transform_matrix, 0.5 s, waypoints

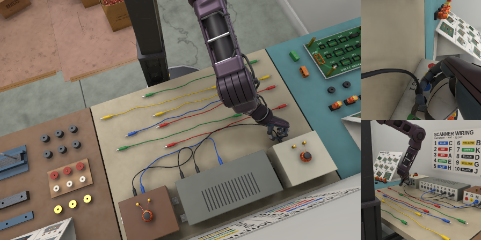R 323 -519 33, 11 -75 -66, 99 14 0, 2, tips 12 29 90, 16 48 93, 5 38 52, -9 36 47, -19 35 43. Base. Camera -41 -739 965, 1 36 -93, 99 -14 -5
matrix: -0.089 0.990 0.108 0.323 0.652 0.140 -0.745 -0.519 -0.753 0.004 -0.658 0.033; gripper: 0.002; thumb: 0.012 0.029 0.090; index: 0.016 0.048 0.093; middle: 0.005 0.038 0.052; ring: -0.009 0.036 0.047; little: -0.019 0.035 0.043
base: 0.000 0.000 0.000

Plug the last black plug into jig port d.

matrix: -0.090 0.990 0.109 0.324 0.653 0.141 -0.744 -0.518 -0.752 0.004 -0.659 0.033; gripper: 0.013; thumb: 0.014 0.023 0.091; index: 0.015 0.056 0.092; middle: 0.005 0.036 0.059; ring: -0.009 0.034 0.052; little: -0.019 0.034 0.046
